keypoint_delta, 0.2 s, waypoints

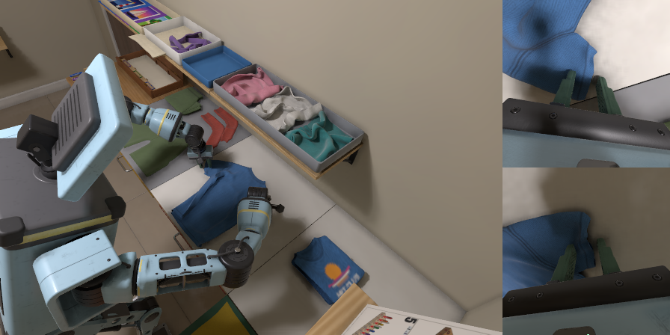R 69 1049 624, 9 99 12, 9 11 -99, 34. L -187 1051 927, 13 99 6, -99 13 4, 34. Base. Camera 1831, 3 75 66, 100 -3 0

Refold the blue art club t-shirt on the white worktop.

R500502500 L500501500
